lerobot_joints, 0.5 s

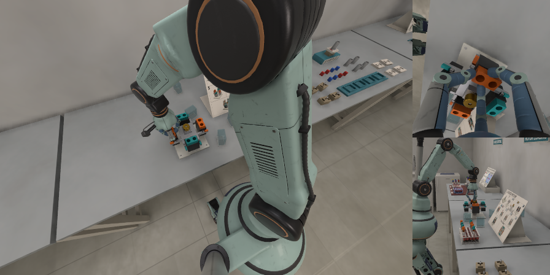R joints -26 19 110 -6 49 33, 391 188 131, -4 -5 -100, 100 -5 -4, 27, tips 0 -20 145, 19 11 146, -20 11 145. Torso joints 291. Base. Camera 32 182 665, 45 -21 -87, -42 -91 0
{"j1.pos": -26.1, "j2.pos": 19.3, "j3.pos": 109.5, "j4.pos": -5.7, "j5.pos": 48.5, "j6.pos": 32.6, "grip.pos": 19, "thumb_x.pos": 0.0, "thumb_y.pos": -19.5, "thumb_z.pos": 144.7, "index_x.pos": 19.1, "index_y.pos": 10.7, "index_z.pos": 145.7, "middle_x.pos": -19.5, "middle_y.pos": 10.9, "middle_z.pos": 145.4, "t1.pos": 291.0, "forward.pos": 0.0, "left.pos": 0.0, "turn_left.pos": 0.0}

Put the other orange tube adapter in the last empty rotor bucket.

{"j1.pos": -26.1, "j2.pos": 19.6, "j3.pos": 109.6, "j4.pos": -5.8, "j5.pos": 48.1, "j6.pos": 32.6, "grip.pos": 8, "thumb_x.pos": 0.0, "thumb_y.pos": -9.6, "thumb_z.pos": 140.2, "index_x.pos": -1.8, "index_y.pos": 3.3, "index_z.pos": 135.6, "middle_x.pos": 0.3, "middle_y.pos": 3.5, "middle_z.pos": 135.4, "t1.pos": 291.0, "forward.pos": -0.1, "left.pos": 0.0, "turn_left.pos": 0.0}
